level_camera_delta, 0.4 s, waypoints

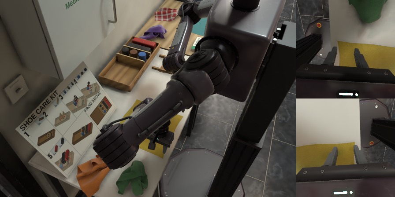R 149 965 813, -1 100 0, 89 1 -46, 42. L 46 967 588, 0 100 0, -90 0 44, 46. Base. Camera 1781, 0 74 67, 100 0 0

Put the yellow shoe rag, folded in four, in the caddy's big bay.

R500504489500494500501 L502501500500497500496 B500500500
